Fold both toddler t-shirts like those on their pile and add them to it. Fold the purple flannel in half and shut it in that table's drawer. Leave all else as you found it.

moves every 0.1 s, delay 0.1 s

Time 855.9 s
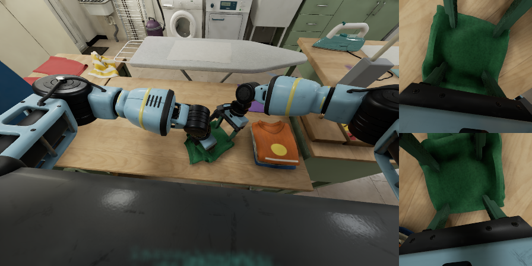C557 R525628330469593479442499582076e593549291 L507627317516597519557506418080e423555307 E506557

R492501493500489500500 L497501487500488501500
R492501493500488500500 L498501486500488500500
R491501493500488500500e488498505 L499501487500489500500
R491501493500488499500 L498501487500489500500
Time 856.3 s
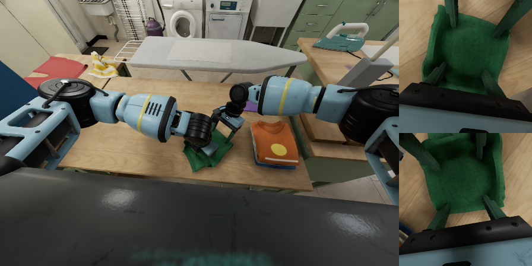C557 R521628327473593474429499570076e590550292 L506627311513597522571506430080e424557307 E506557

R491501493500489500500 L498500487500489500500
R490501492499489500500 L498501486500489501500
R490501492499488500500 L498501486500489501500e507503500
R489501492500488500500 L498500487500488500500
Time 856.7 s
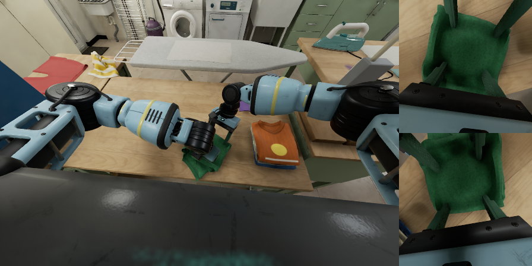C557 R517628324479593469418500557076e585549294 L505627305508597524582507443080e425559306 E506557

R489501492500488500500 L498500488500488500500
R490501491500489500500 L499501487499489500500
R491501491500489500500 L499501487499489500500
R490500490500489500500 L498500486500489501500
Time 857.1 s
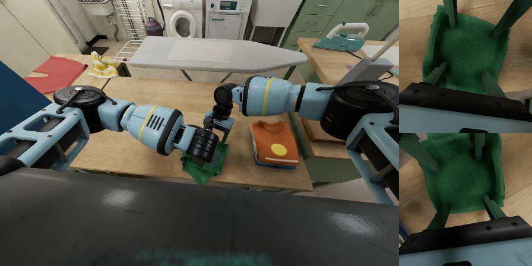C557 R513628320484593466409500542076e580550295 L504627300505597524591506458080e428561306 E506557

R490500489500490500500 L497500486500490501500
R490501488500490500500 L497501486500490500500
R490501487500489500500e489497503 L498501486500490500500
R490501488500489500500 L498501485500490500500e508505499
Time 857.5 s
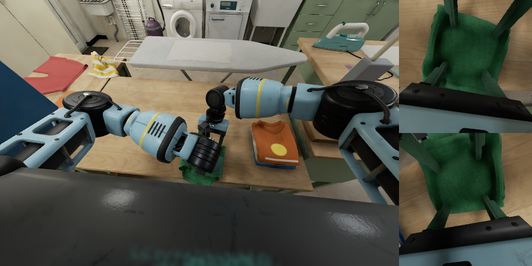C557 R509628315489593464404500527076e576550296 L503627294500597525596506473080e430565305 E506557

R489501488500490500500 L497501485500490500500
R490501488500491500500 L497500486500491500500
R491501488500491500500 L498501487500492501500
R493501489500492500500 L499500490500493501500
